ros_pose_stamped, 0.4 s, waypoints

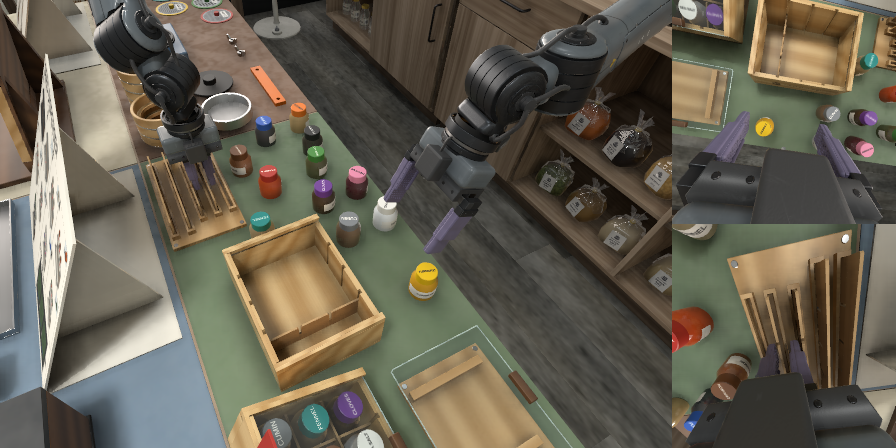R 226 -360 837, 0 0 -100, 71 -71 0, 19. L 303 52 959, 30 -30 -91, -71 -71 0, 94. Base. Camera 711 61 1415, -61 -19 -77, -31 95 1
right_pose: {position: {x: 0.2259, y: -0.3597, z: 0.8368}, orientation: {x: -0.924, y: -0.383, z: -0.002, w: 0.001}}
right_gripper: {position: 0.0192}
left_pose: {position: {x: 0.3031, y: 0.0524, z: 0.9594}, orientation: {x: 0.902, y: -0.373, z: 0.199, w: 0.083}}
left_gripper: {position: 0.0940}
base: {forward: 0.0000, left: 0.0000, turn_left: 0.000}

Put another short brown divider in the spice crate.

right_pose: {position: {x: 0.2254, y: -0.3603, z: 0.8365}, orientation: {x: -0.924, y: -0.383, z: -0.002, w: 0.000}}
right_gripper: {position: 0.0002}
left_pose: {position: {x: 0.3030, y: 0.0524, z: 0.9594}, orientation: {x: 0.902, y: -0.373, z: 0.199, w: 0.083}}
base: {forward: 0.0000, left: -0.0001, turn_left: 0.000}
